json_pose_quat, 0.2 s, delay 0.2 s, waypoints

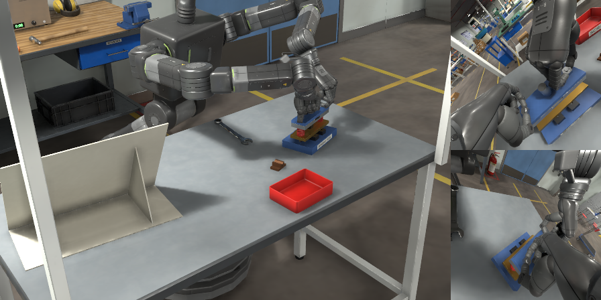R 567 -62 98, 0 -2 -100, -36 93 -2, 4, tips 17 33 105, 18 60 106, 6 44 72, -10 40 64, -21 39 58. L 565 65 98, -1 1 -100, -99 16 1, 3, tips 17 -33 105, 20 -59 107, 7 -44 71, -10 -40 63, -21 -39 57. Base. Camera 1407 -1534 909, -54 69 -47, 80 60 -4
{"right": {"position": [0.567, -0.062, 0.098], "rotation": [0.002, 0.181, -0.983, 0.009], "gripper": 0.004, "thumb": [0.017, 0.033, 0.105], "index": [0.018, 0.060, 0.106], "middle": [0.006, 0.044, 0.072], "ring": [-0.010, 0.040, 0.064], "little": [-0.021, 0.039, 0.058]}, "left": {"position": [0.565, 0.065, 0.098], "rotation": [0.002, 0.647, -0.762, -0.007], "gripper": 0.003, "thumb": [0.017, -0.033, 0.105], "index": [0.020, -0.059, 0.107], "middle": [0.007, -0.044, 0.071], "ring": [-0.010, -0.040, 0.063], "little": [-0.021, -0.039, 0.057]}, "base": [0.000, 0.000, 0.000]}

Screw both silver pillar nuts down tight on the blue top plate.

{"right": {"position": [0.566, -0.064, 0.100], "rotation": [-0.002, -0.167, -0.986, 0.001], "gripper": 0.000, "thumb": [0.019, 0.045, 0.100], "index": [0.020, 0.048, 0.102], "middle": [0.006, 0.044, 0.067], "ring": [-0.010, 0.040, 0.059], "little": [-0.021, 0.040, 0.055]}, "left": {"position": [0.566, 0.063, 0.098], "rotation": [0.003, 0.348, -0.937, -0.002], "gripper": 0.000, "thumb": [0.018, -0.042, 0.102], "index": [0.020, -0.049, 0.102], "middle": [0.007, -0.044, 0.065], "ring": [-0.010, -0.040, 0.059], "little": [-0.021, -0.039, 0.054]}}
